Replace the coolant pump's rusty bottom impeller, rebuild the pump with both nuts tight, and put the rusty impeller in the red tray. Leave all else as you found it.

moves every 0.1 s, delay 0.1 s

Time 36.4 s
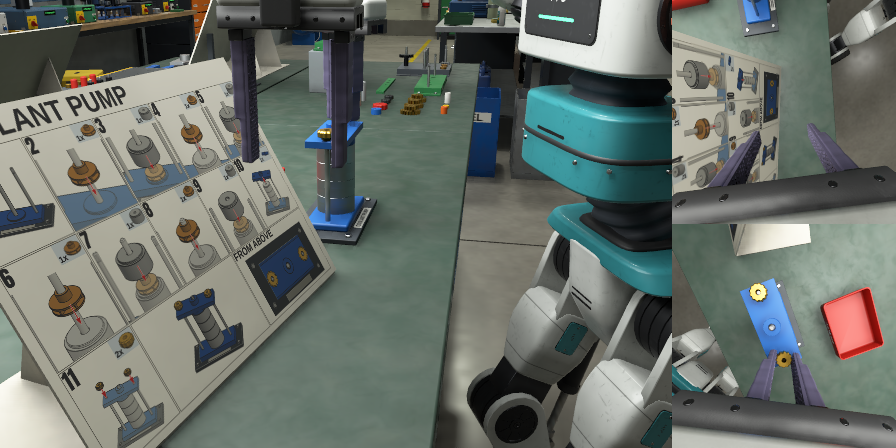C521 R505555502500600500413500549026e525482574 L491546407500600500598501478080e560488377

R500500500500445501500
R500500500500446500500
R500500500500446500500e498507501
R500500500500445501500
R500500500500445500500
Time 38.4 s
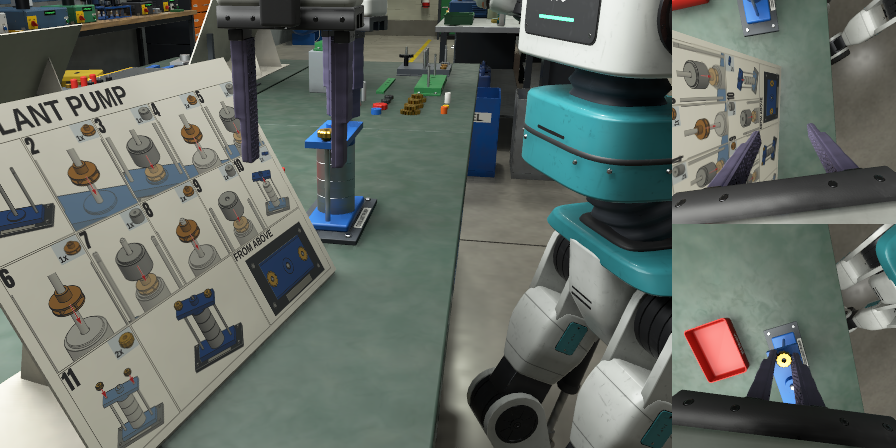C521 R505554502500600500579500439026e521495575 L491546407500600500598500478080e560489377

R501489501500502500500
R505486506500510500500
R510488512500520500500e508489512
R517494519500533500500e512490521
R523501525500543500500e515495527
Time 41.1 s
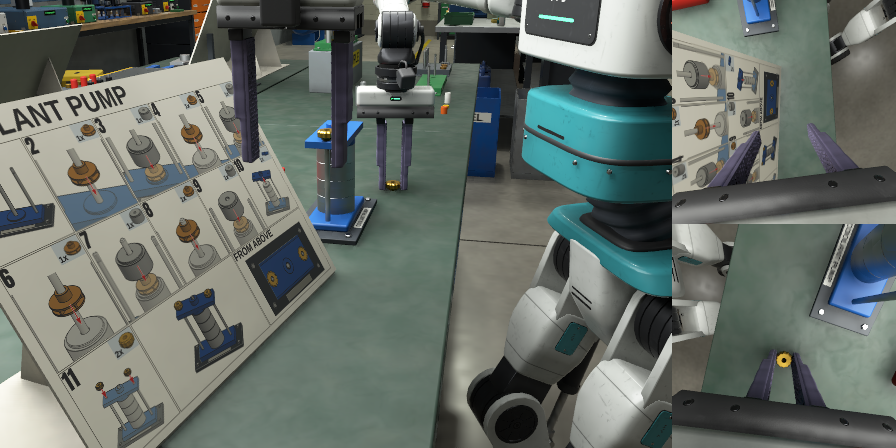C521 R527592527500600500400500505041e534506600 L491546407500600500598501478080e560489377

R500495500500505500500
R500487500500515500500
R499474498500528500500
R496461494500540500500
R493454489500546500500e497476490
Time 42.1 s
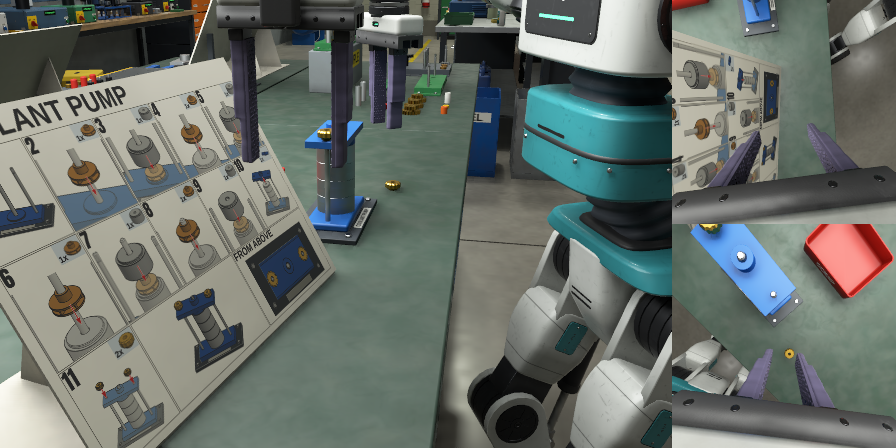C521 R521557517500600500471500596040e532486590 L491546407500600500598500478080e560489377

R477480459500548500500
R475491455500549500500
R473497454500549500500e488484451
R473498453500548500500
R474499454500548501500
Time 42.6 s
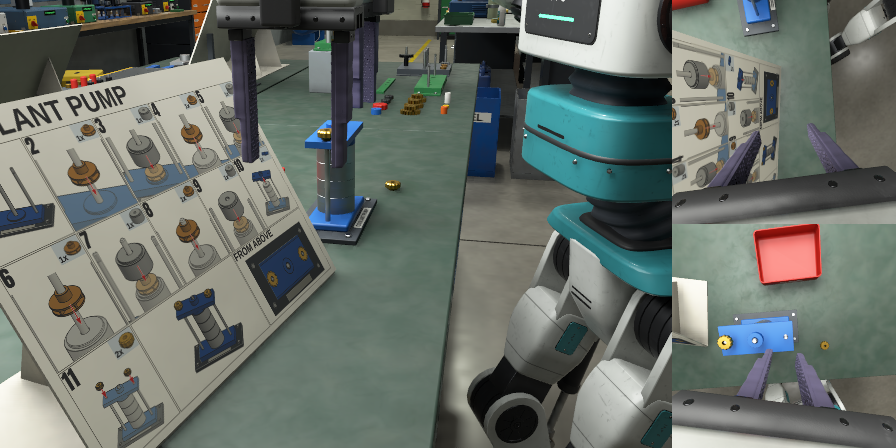C521 R508549494501600501559499581040e525476564 L491546407500600500598500478080e560488377

R475500456499548501500
R479505464499543501500
R486513477500533501500
R493518489499521501500
R497518497499509501500
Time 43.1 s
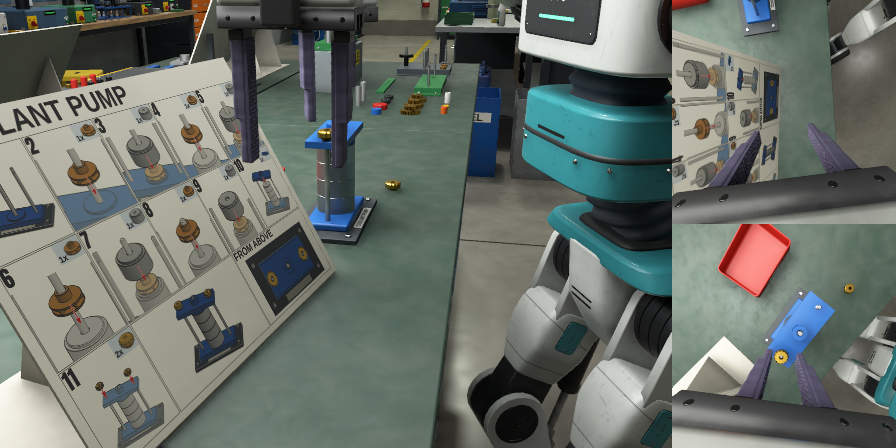C521 R498552475501600501598499518040e523477545 L491546407500600500598501478080e560488377

R499513501
R500506500
hold
hold
hold
R501500500
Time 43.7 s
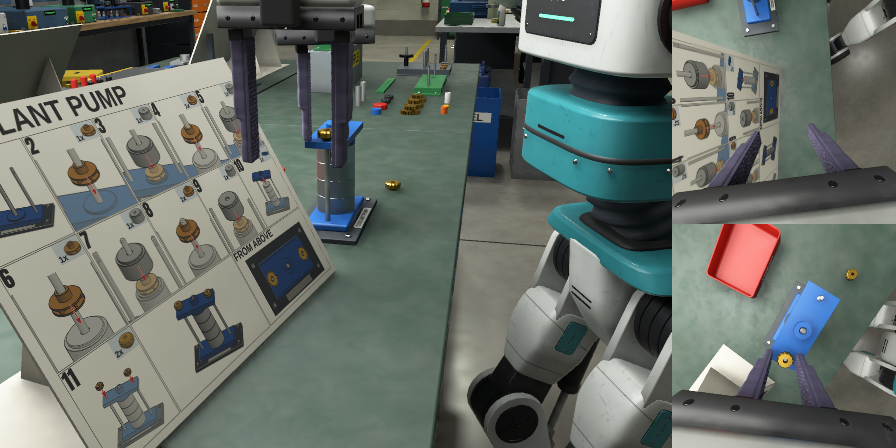C521 R498556475500600500599500514040e522478545 L491546407500600500598500478080e560488377

R502500499
hold
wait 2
R500500500500500500460
hold
hold
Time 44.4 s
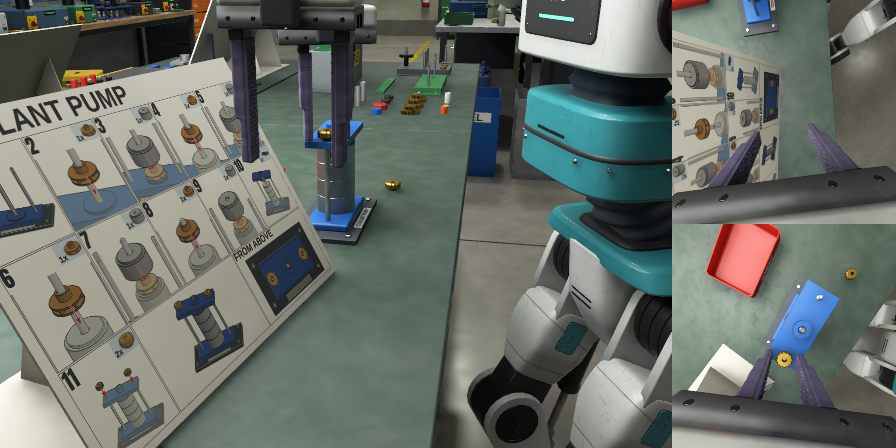C521 R498556475500600500599500514038e522478545 L491546407500600500598500478080e560488377

hold
hold
hold
R500500500500487500500
R500500500500465500500
R500500500500450500500
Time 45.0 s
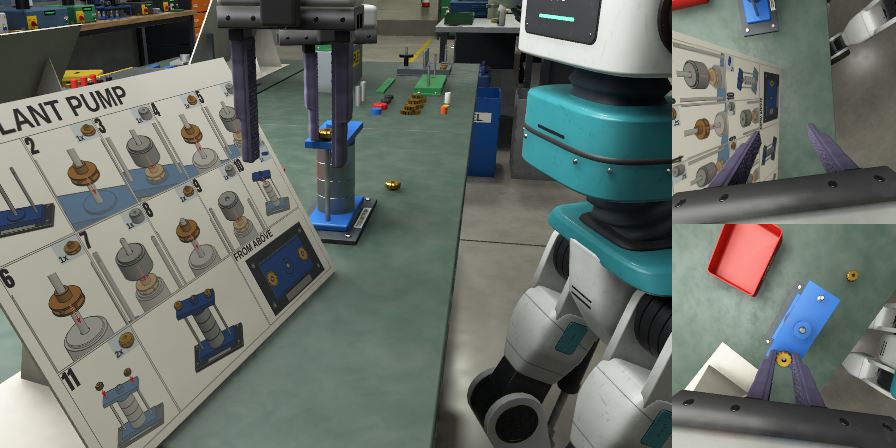C521 R499556475500600500596500529026e522479545 L491546407500600500598501478080e560488377

R499500500500446500500
R499500500500446500500
R499500500500445500500
R499500500500445500500
R499500500500446500500e498506502
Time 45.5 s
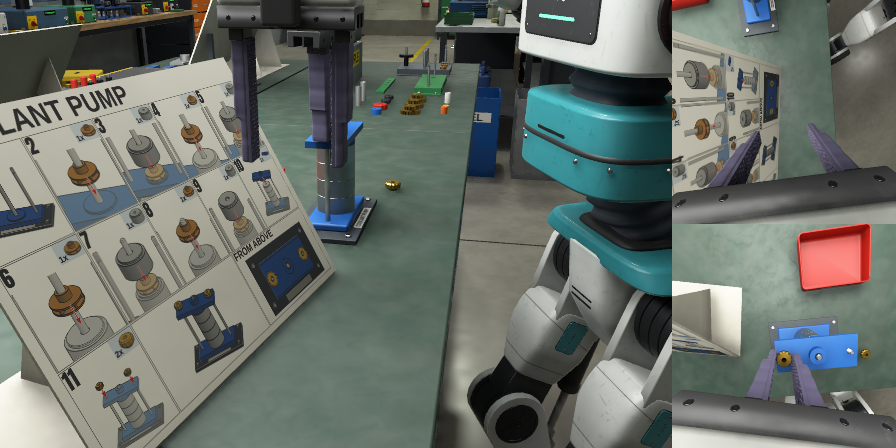C521 R499556475500600500525500597026e519485547 L491546407500600500598501478080e560488377

R499500500500445500500
R499500500500445500500
R499500500500445500500
R499500499500445500500
R499500499500445500500
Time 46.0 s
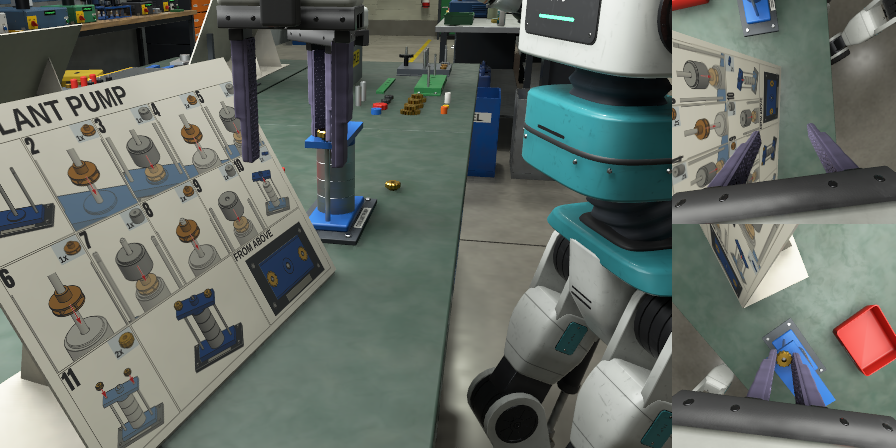C521 R499556475500600500428500570026e517490547 L491546407500600500598501478080e560488377

R499500499499446500500
R499500499499445500500
R499500499500445500500
R500500499500445500500e499504500
R500500499500445500500
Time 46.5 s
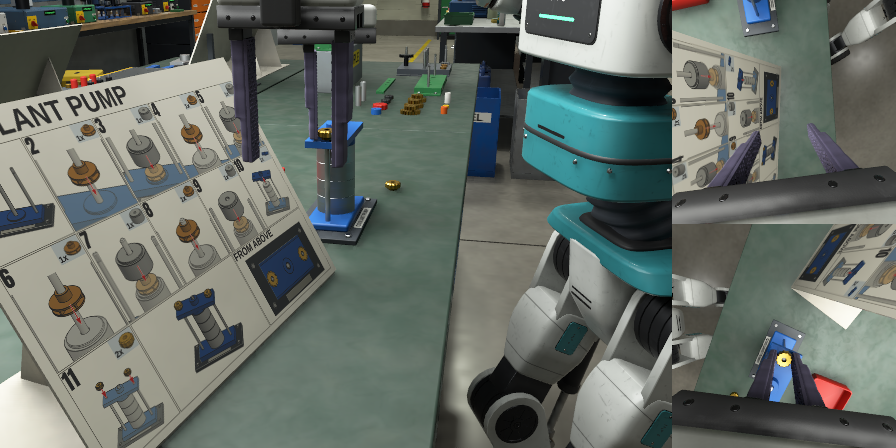C521 R498556475500600500404500474026e516494548 L491546407500600500598501478080e560488377

R500500499500445500500
R500500499500445500500
R500500499500445500500
R500500499500445500500
R500500500500445500500
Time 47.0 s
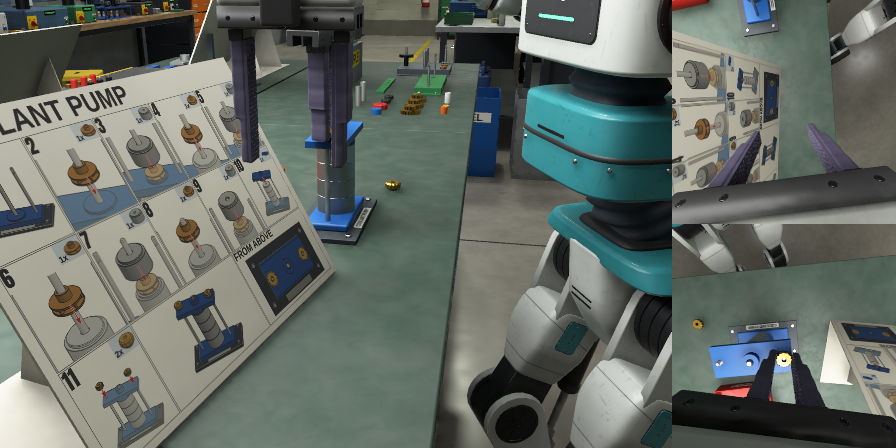C521 R498556475500600500475500403026e516497547 L491546407500600500598500478080e560488377

R500500500500445500500
R500500500500446500500e500501501
R500500500500446500500
R500500500500457500500
R500500500500479500500
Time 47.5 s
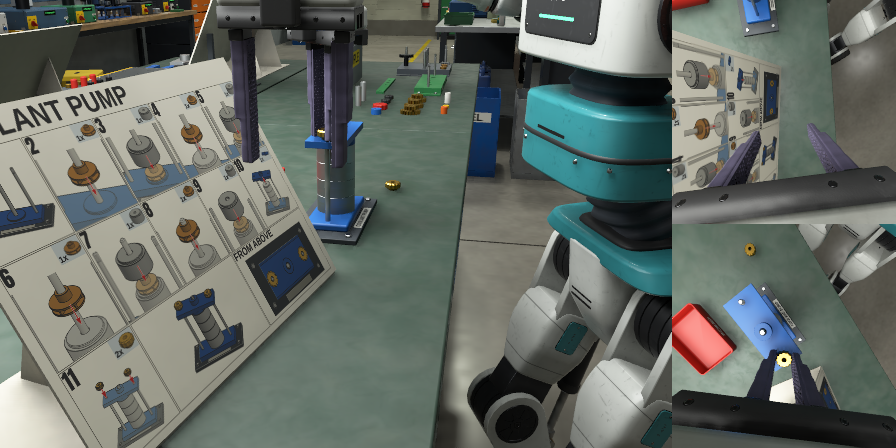C521 R498556475500600500569500428026e515499547 L491546407500600500598500478080e560488377

hold
hold
R500500500500500500514
R500500500500500500509
hold
hold
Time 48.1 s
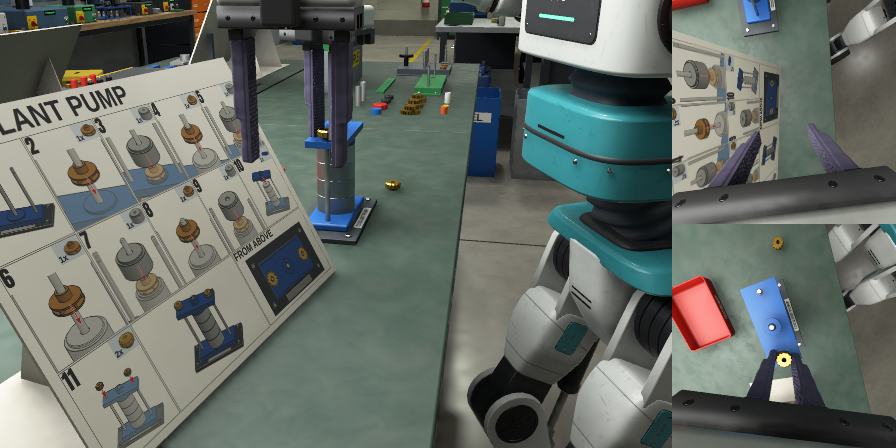C521 R498556475500600500576500435039e515499547 L491546407500600500598501478080e560488377

hold
hold
R500500500500504500500
R500500500500523500500
R500500500500544500500
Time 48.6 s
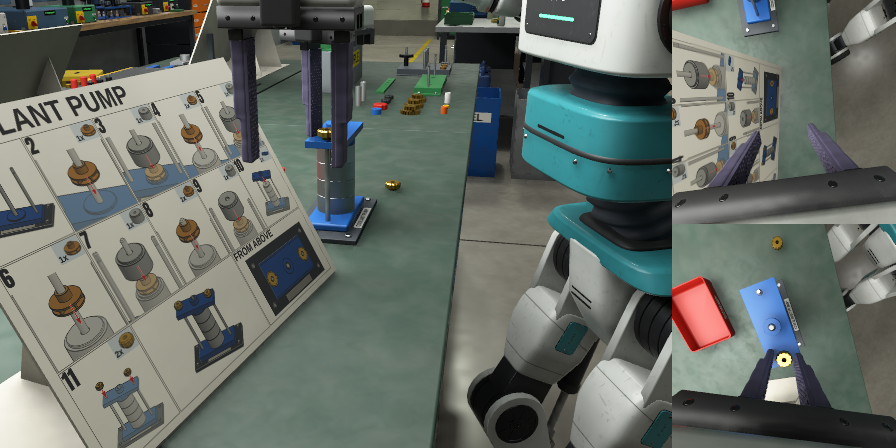C521 R498556475500600500571500430035e515499547 L491546407500600500598500478080e560488377

R500500500500553500500
R500500500500555500500
R500500500499555500500
R500500500499554500500
R500500500500554499500e502492501
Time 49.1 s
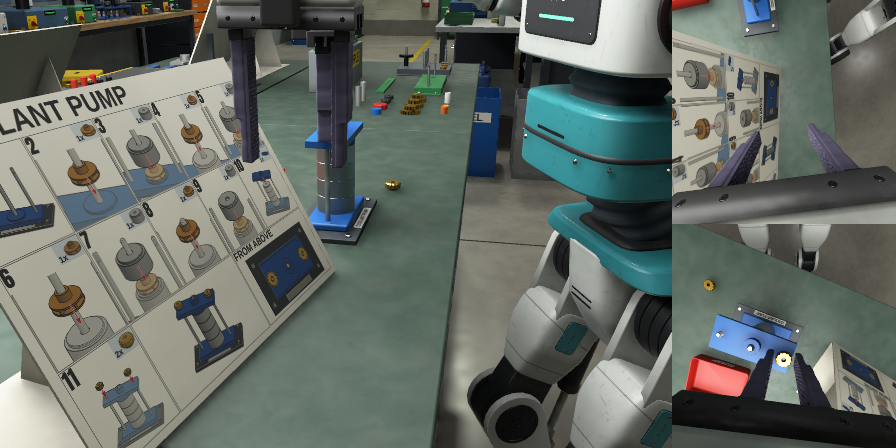C521 R498556475500600500479500402035e516497548 L491546407500600500598500478080e560488377

R500500500500555499500
R500500500500555500500
R500500500500555500500
R500499500500555500500
R500500500500554500500
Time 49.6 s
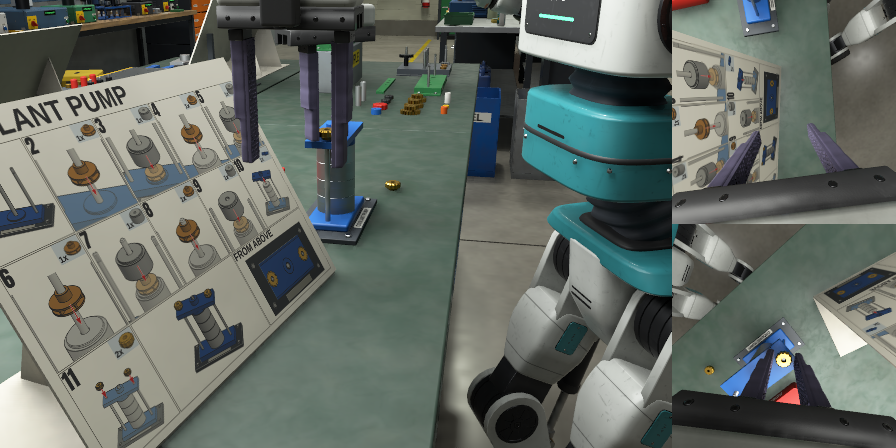C521 R498556475500600500405500469035e517493548 L491546407500600500598500478080e560488377

R500500500500554500500
R500500500500555500500
R500500500500555500500e503490500
R500500500500554500500
R500500500500554500500
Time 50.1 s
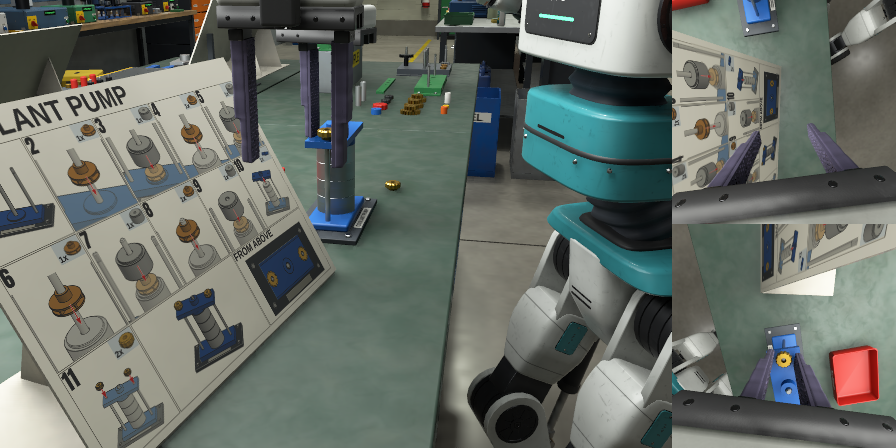C521 R498556475500600500425500566035e518489547 L491546407500600500598500478080e560488377

R500500500500555500500
R500499500500555500500
R500500500500554500500
R500500500500554500500
R500500500500555500500e505488498
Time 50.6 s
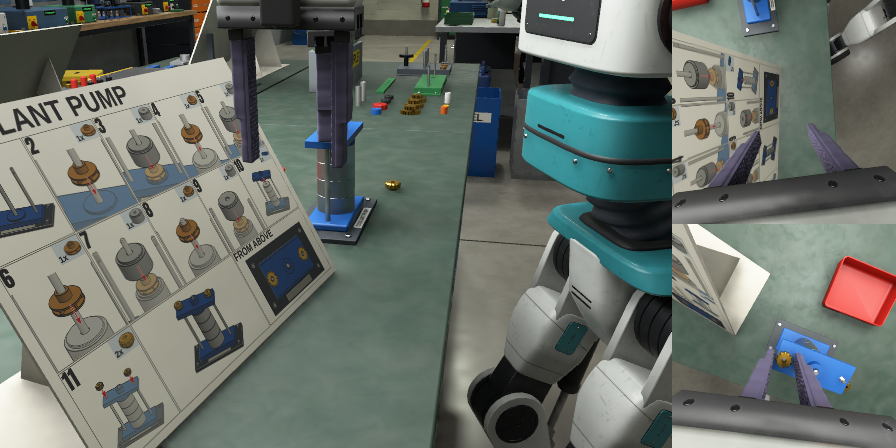C521 R498556475500600500519500598035e519485547 L491546407500600500598500478080e560488377

R500500500500555500500
R500500500500551500500
R500500500500531500500
R500500500500510500500
hold
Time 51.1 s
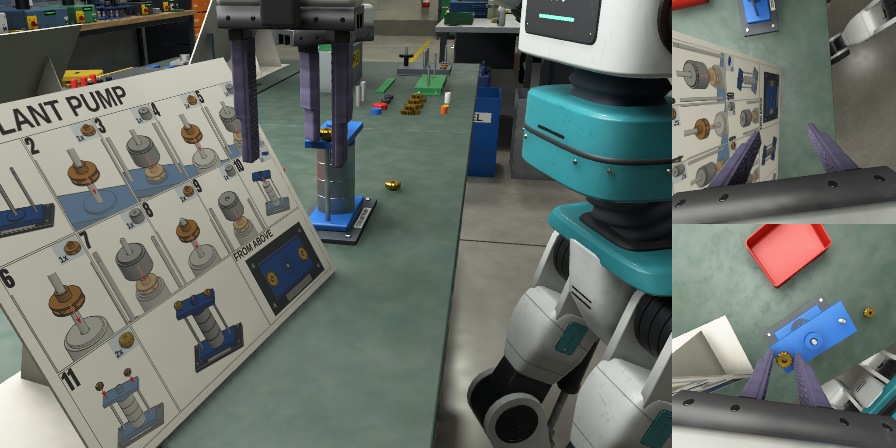C521 R498556475500600500584500554035e521480546 L491546407500600500598500478080e560489377

R500500500500500500500
hold
R500500500500500500465
hold
hold
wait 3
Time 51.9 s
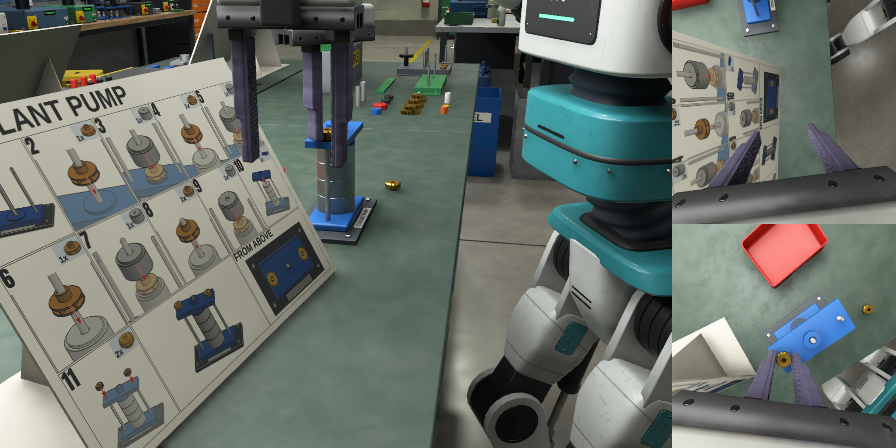C521 R498556475500600500584500554026e521480546 L491546407500600500598501478080e560488377

R500500500500496500500
R500500500500477500500
R500500500500456500500
R500500500500447500500
R500500500500446500500
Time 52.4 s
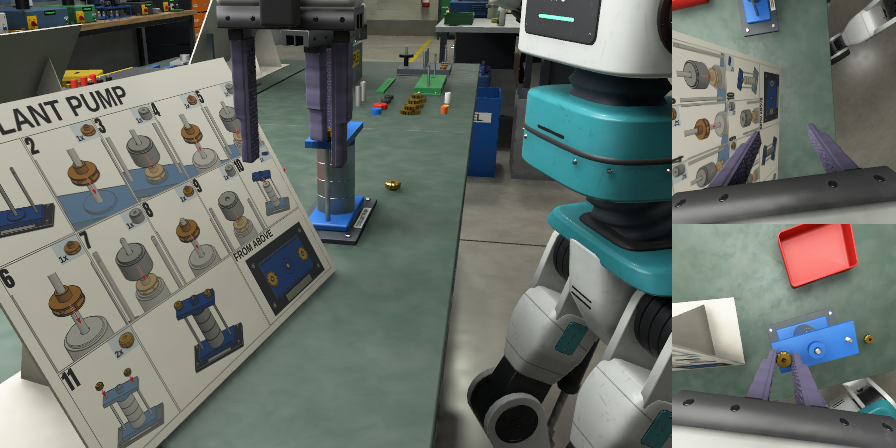C521 R498556475500600500543500590026e520484547 L491546407500600500598500478080e560489377

R500500500500446500500
R500500500500445500500
R500500500500445500500
R500500500500445500500
R500500500500446500500e498506501
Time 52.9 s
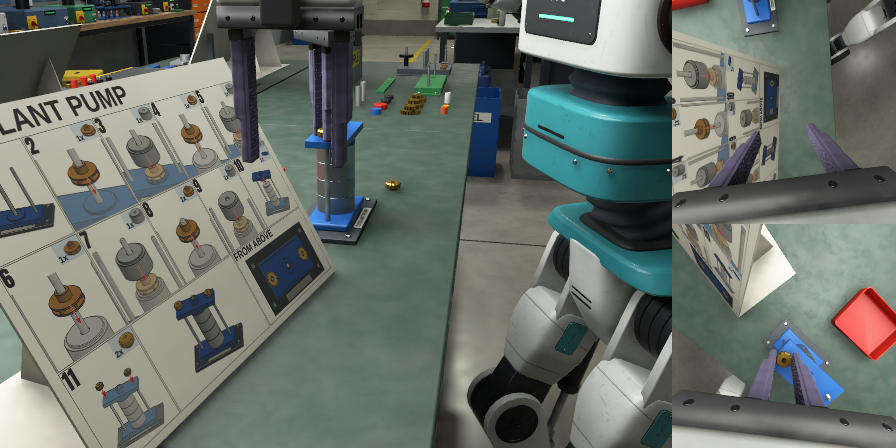C521 R498556475500600500444500583026e518489547 L491546407500600500598501478080e560489377

R500500500500446500500
R500500500500445500500
R500500500500445500500
R500500500500445500500
R500500500500445500500
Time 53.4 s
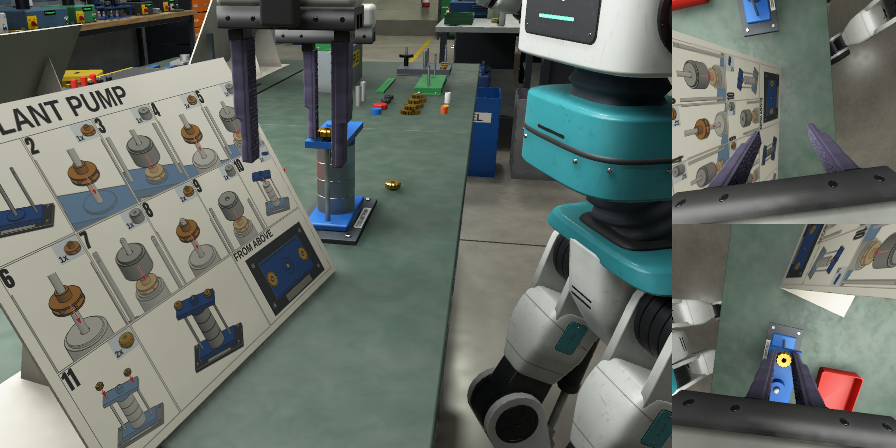C521 R498556475500600500400500493026e516493547 L491546407500600500598501478080e560488377

R500500500500446500500e499504500
R500500500499446500500
R500500500499445500500
R500500500500445500500
R499500500500445500500
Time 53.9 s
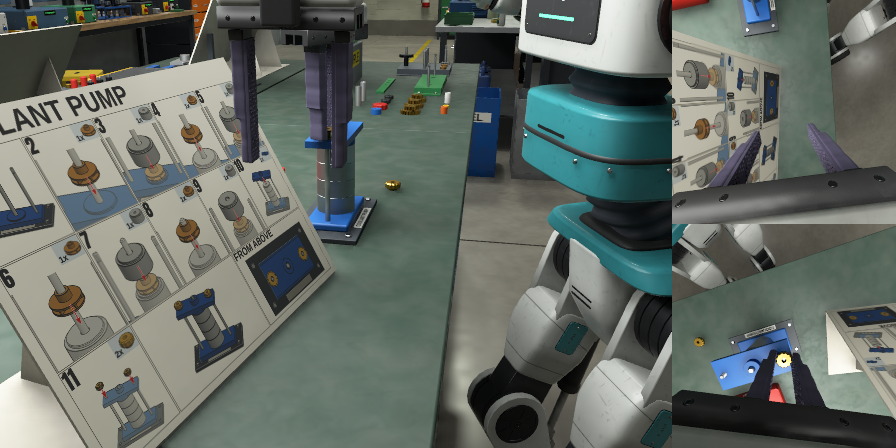C521 R499556475500600500455500411026e516496548 L491546407500600500598500478080e560488377

R499500500500445500500
R499500500500446501500
R499500500500446501500
R500500500500445500500
R500500500500449500500e500500500
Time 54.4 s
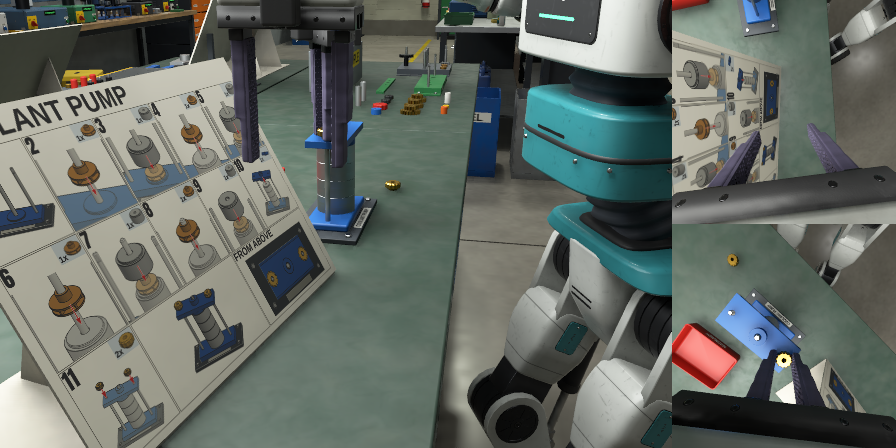C521 R499556475500600500555500416026e515499547 L491546407500600500598501478080e560488377

R500500500500468500500
hold
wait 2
R500500500500500500515
R500500500500500500509
hold
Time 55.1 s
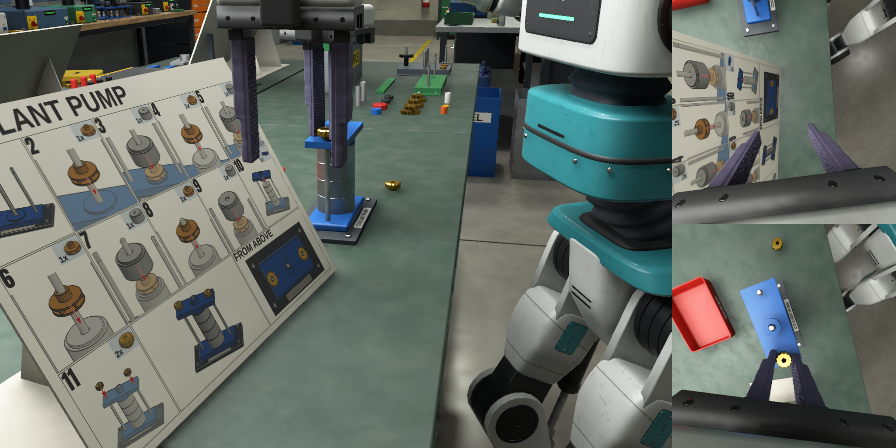C521 R499556475500600500576500435026e515499547 L491546407500600500598500478080e560488377

hold
R500500500500512500500
R500500500500534500500
R500500500500550500500
R500500500500554500500
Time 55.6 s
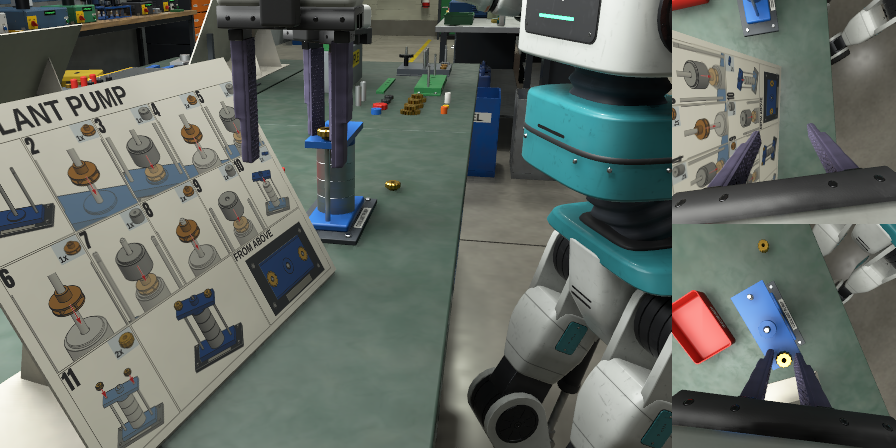C521 R498556475500600500550500413035e515498547 L491546407500600500598500478080e560488377

R500500500500555500500
R500500500500555500500
R500500500499554500500
R500500500499554500500
R500500500500555500500e502491500
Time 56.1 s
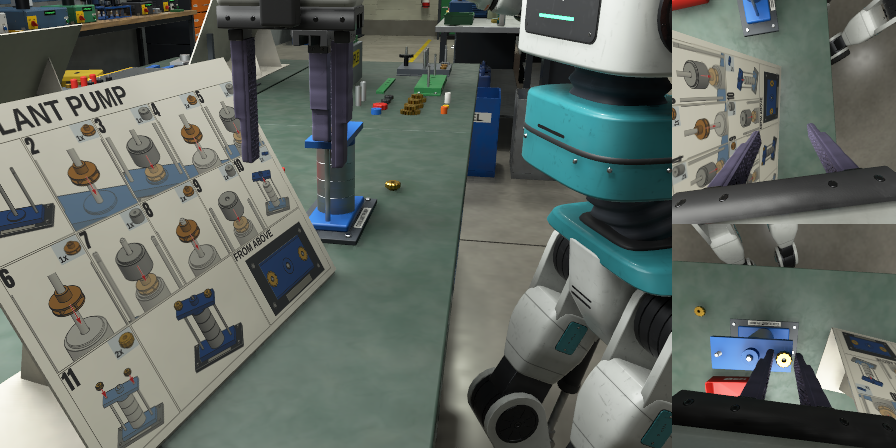C521 R498556475500600500450500413035e516496548 L491546407500600500598500478080e560488377

R500500500500555500500
R500500499500555500500
R500500500500555499500
R500500500500554500500
R500500500500554500500
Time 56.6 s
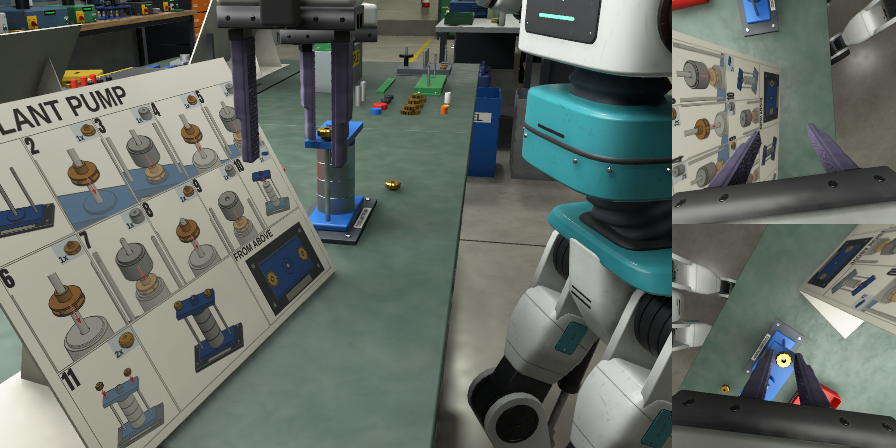C521 R498556475500600500400500500035e517492547 L491546407500600500598500478080e560488377

R500499500500555500500
R500500500500555500500e503491500
R500500500499554500500
R500500500500554500500
R500500500500555500500
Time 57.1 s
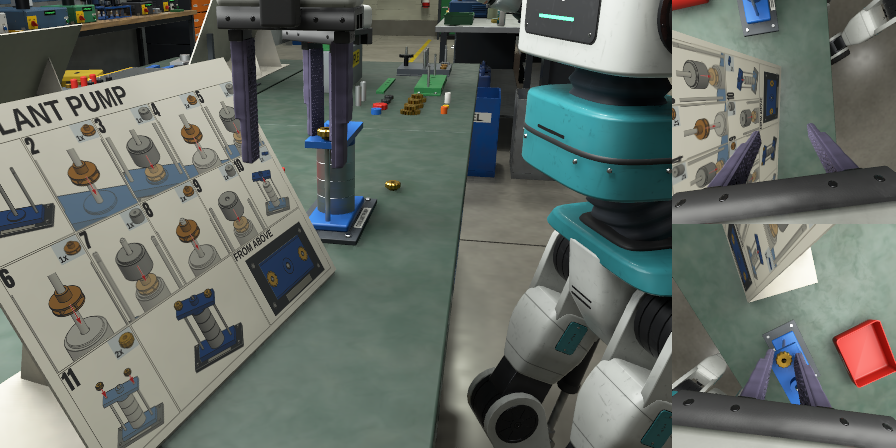C521 R498556475500600500449500586035e518488547 L491546407500600500598500478080e560488377

R500500499500555500500
R500500500500554500500e504489498
R500500500500554500500
R500499501500555500500
R500500500500555500500
